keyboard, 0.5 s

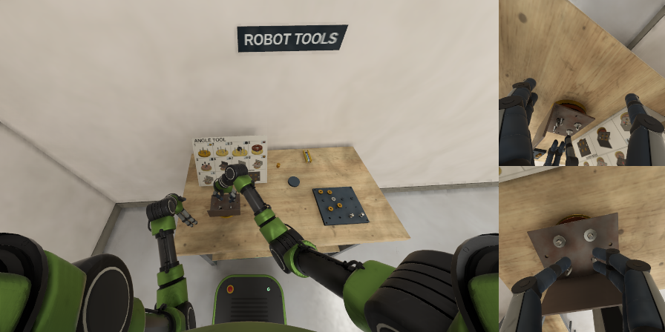R -122 786 404, 1 100 -4, 100 -1 -4, 32, tips 0 -25 145, 12 24 147, -12 24 146. L -305 790 338, 22 97 13, -50 0 86, 126, tips 0 75 145, 12 -74 147, -12 -74 147. Base. Head 0 52. Camera 887, 0 78 62, 100 0 0

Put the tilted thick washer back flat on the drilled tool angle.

R> a16 f3 s27 k1 q17
